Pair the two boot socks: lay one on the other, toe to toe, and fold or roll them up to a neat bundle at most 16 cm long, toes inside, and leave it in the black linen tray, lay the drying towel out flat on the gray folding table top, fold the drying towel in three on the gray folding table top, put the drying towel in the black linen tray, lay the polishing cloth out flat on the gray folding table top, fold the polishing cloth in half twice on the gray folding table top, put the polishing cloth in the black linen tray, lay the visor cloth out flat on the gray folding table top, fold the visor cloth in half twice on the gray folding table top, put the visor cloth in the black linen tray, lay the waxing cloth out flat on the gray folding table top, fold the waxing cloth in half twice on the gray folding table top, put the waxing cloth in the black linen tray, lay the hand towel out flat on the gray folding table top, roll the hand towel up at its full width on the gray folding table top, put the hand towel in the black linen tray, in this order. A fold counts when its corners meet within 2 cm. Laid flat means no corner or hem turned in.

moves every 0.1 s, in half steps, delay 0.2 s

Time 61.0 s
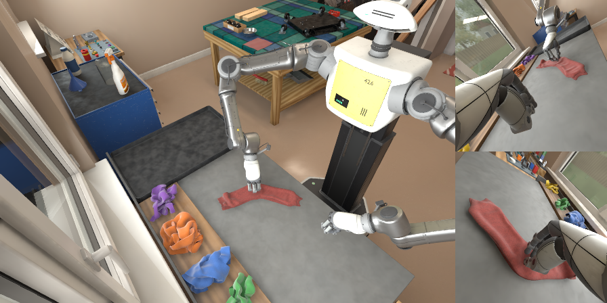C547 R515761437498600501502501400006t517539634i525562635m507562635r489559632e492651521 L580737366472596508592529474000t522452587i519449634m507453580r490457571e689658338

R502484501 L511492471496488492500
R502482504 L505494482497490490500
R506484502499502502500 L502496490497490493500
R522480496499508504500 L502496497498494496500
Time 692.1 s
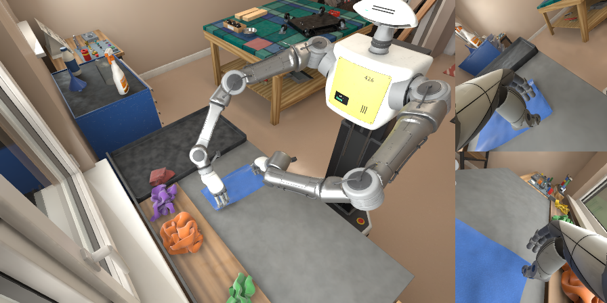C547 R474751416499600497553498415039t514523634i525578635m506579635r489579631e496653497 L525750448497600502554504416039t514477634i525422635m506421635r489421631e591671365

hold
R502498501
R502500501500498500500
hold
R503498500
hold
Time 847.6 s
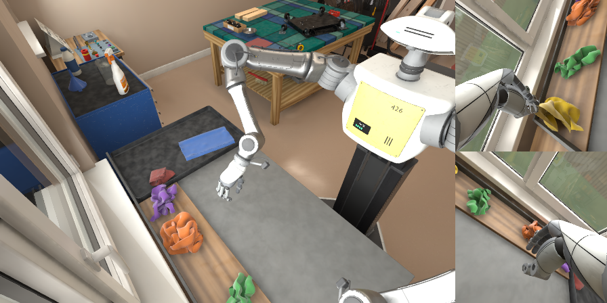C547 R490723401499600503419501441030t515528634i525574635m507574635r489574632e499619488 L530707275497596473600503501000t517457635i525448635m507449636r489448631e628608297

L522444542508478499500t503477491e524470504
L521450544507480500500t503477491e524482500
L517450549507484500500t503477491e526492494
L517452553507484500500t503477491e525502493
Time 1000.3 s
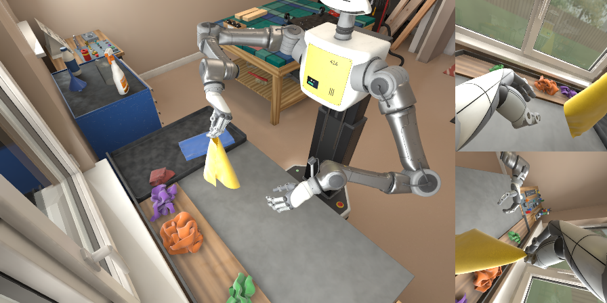C547 R474664426455577455572502431000t518546635i527552635m507551636r489551631e470624550 L529716394431558544554501584035t514475634i525424635m507424635r489424631e663710398

R503498502503472500500t502520491
R503498502503472500500t502521491
R503496502503472500500t502521492
R503496502501472498500t502521492
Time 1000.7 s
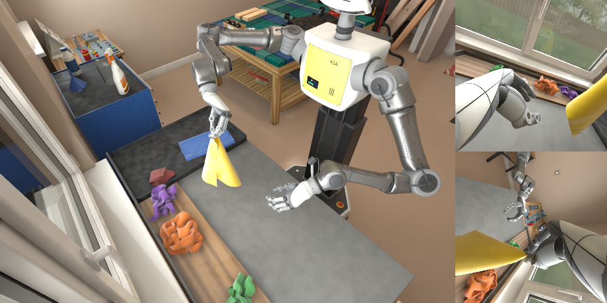C547 R475664425465578448585502447000t518546634i527551635m507551635r489551631e470624550 L529716394431558544554501584035t514475634i525424635m507424635r489424631e664710398

R505498503502472497500t502521492
R505498503504472498500t502520491e502514472
R503498502503472500500t502520491
R503498502501472498500t502520491
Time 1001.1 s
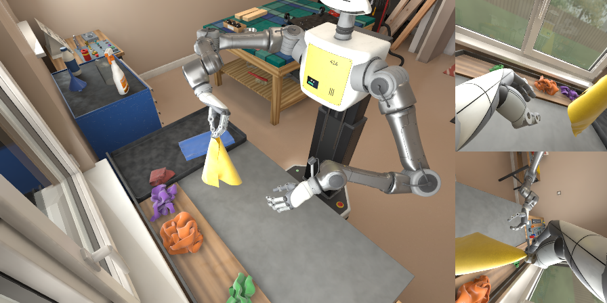C547 R476663425478579443594501465000t518546635i527551635m507552636r489551631e470628546 L529716394431558544554501584035t514475634i525424635m507424635r489424631e664710398

R500496503501474498500t502521491
R502498504503474500500t502521492
R503498502503472500500t502521492
R504498501501472498500t502521492
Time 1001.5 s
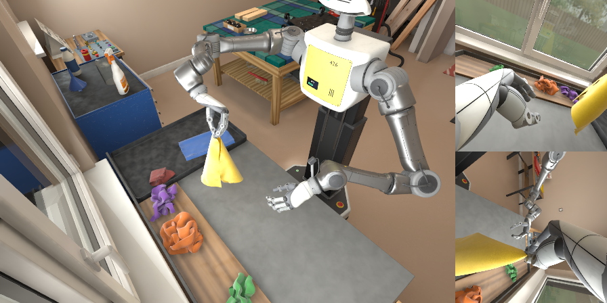C547 R477663425490579440599501485000t518546634i527551635m507551635r489551631e470631541 L529716394431558544554501584035t514475634i525424635m507424635r489424631e663710398

R503500500501474498500t502521491e508498457
R502498501502478501500t502521491
R502496501502482501500t502521491
Rt502521491
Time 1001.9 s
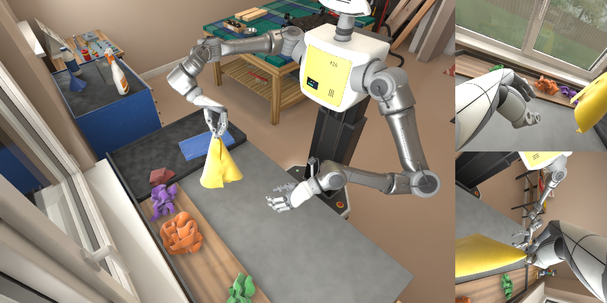C547 R478664425503580440600500505000t518546635i527551635m507551636r489551631e471632534 L529716394431558544554501584035t514475634i525424635m507424635r489424631e663710398

Rt502521491
Rt502521491
Rt502521491
Rt502521491
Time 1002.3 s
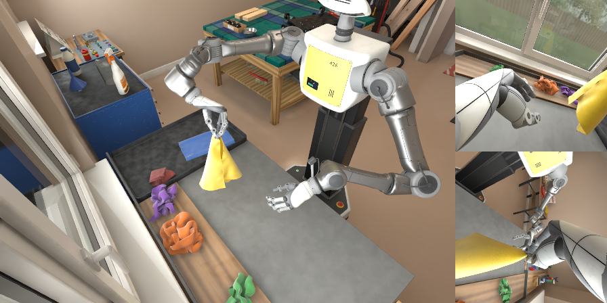C547 R478663424506580441599500510000t518546635i527551635m507551636r489551631e472632530 L529716394431558544554501584035t514475634i525424635m507424635r489424631e663710397

Rt502521491
Rt502521491
R502498504500498500500t502521491
Rt502521491
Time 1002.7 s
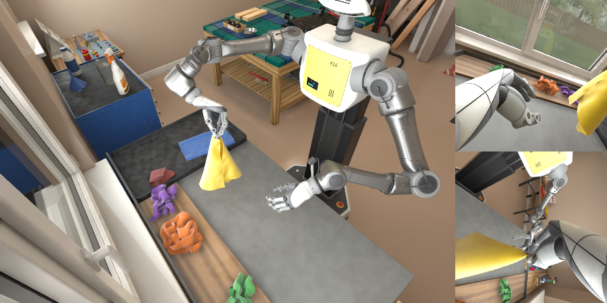C547 R478663424506580441599500510000t518546635i527551635m507551636r489551631e472632530 L529716394431558544554501584035t514475634i525424635m507424635r489424631e663710397

Rt502521491
Rt502521491
Rt502521491
Rt502521491
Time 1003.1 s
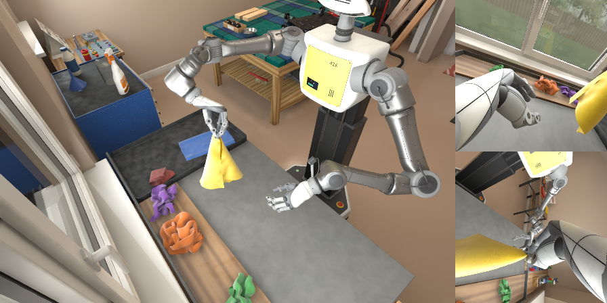C547 R478663424507580441599500511000t518546635i527551635m507551636r489551631e472632530 L529716394431558544554501584035t514475634i525424635m507424635r489424631e663710397

Rt502521491
Rt502521491
Rt502521491
Rt502521491
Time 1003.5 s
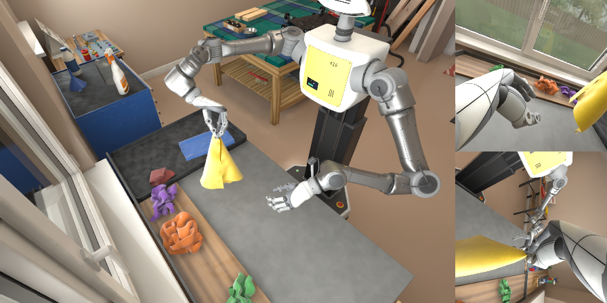C547 R478663424507580441599500511000t518546635i527551635m507551636r489551631e472632530 L529716394431558544554501584035t514475634i525424635m507424635r489424631e663710397

Rt502521491
Rt502521491
Rt502521491
Rt502521491
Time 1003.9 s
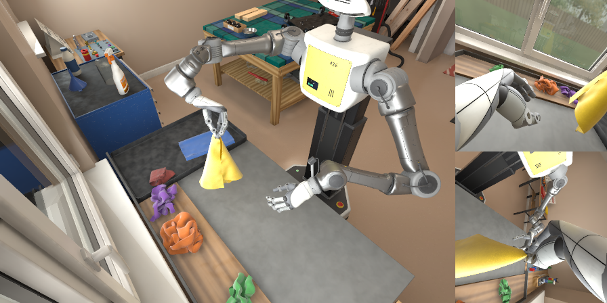C547 R478663424507580441599500511000t518546635i527551635m507551636r489551631e472632530 L529716394431558544554501584035t514475634i525424635m507424635r489424631e663710397

Rt502521491
Rt502521491
Rt502521491
Rt502521491
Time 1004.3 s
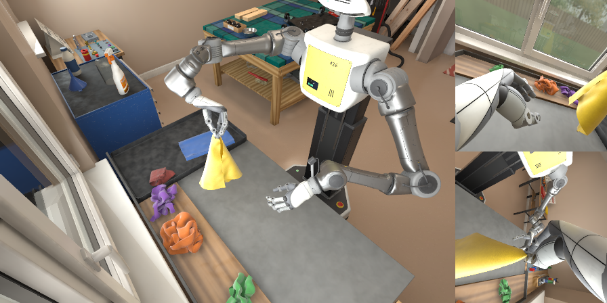C547 R478663424507580441599500511000t518546635i527551635m507551636r489551631e472632530 L529716394431558544554501584035t514475634i525424635m507424635r489424631e663710397

Rt502521491 Lt500498500m500501500r500501500
Rt502521491 L493498507500498500500t500497499
Rt502521491 L481500513502496501500t501492499i500503500m500502500
Rt502521491 L465502522500494503500t500499500i500502500m500502500r500501500
Rt502521491 L452502530500492503500t500497500m500501500
Rt502521491 L445502530500490503500t499503500
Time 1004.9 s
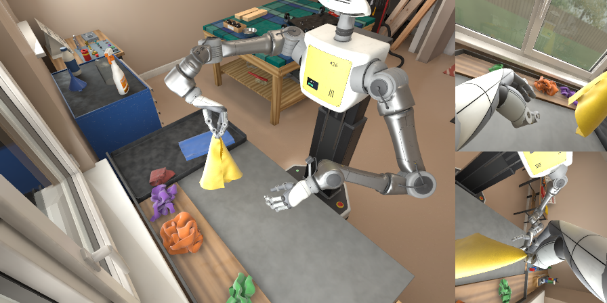C547 R478663424506580441599500511000t518546635i527551635m507551636r489551631e472632530 L526717395430557543552500585028t515470634i525425635m506425635r489425631e661712399

Rt502521491 L442502528502488504500
Rt502521491 L443502529502488504500
Rt502521491 L445502530501490506500e434528546
Rt502521491 L445504530500490503500
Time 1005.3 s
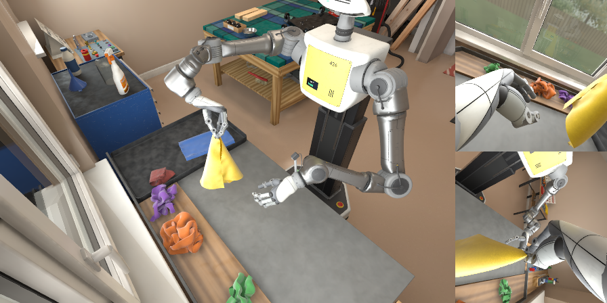C547 R478663424507580441599500511000t518546635i527551635m507551636r489551631e472632530 L514717401426555538546500589030t515472634i525426635m506426635r489426631e648722407

Rt502521491 L445506530500490503500
Rt502521491 L445506530502490504500
Rt502521491 L446504528502488504500
Rt502521491 L455502522500490503500
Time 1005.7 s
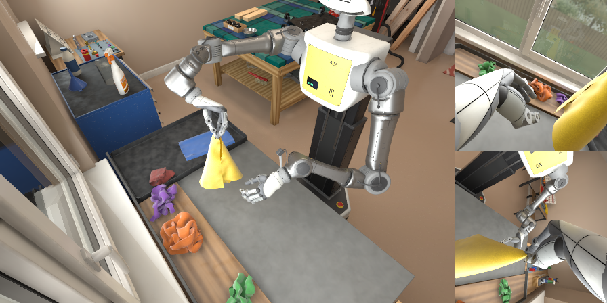C547 R478663425507580441599500511000t518546635i527551635m507551636r489551631e472631530 L502719406422553533540501592030t515472634i525426635m506426635r489426631e634727416

Rt502521491 L467502519500494503500
Rt502521491 L483500510500496503500
Rt502521491
Rt502521491
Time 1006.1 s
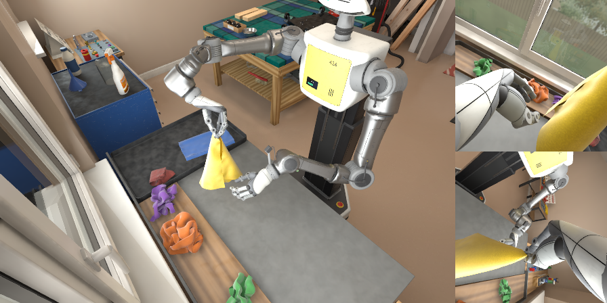C547 R478663425507580441599500511000t518546635i527551635m507551636r489551631e472631530 L493720410419551529534500594030t515472634i525426635m506426635r489426631e623731425

Rt502521491
Rt502521491
Rt502521491
Rt502521491
Rt502521491
Rt502521491
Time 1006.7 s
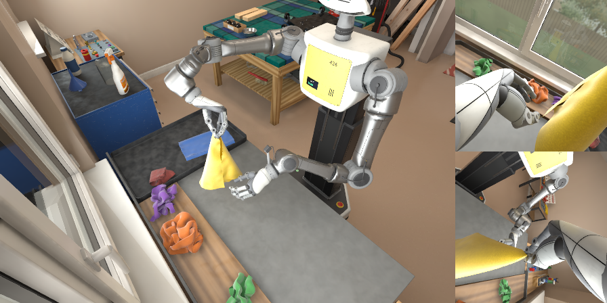C547 R478663425507580441599500511000t518546635i527551635m507551636r489551631e472631530 L493720410419551529534501594030t515472634i525426635m506426635r489426631e622731427

Rt502521491 L503500500
Rt502521491
Rt502521491
Rt502521491
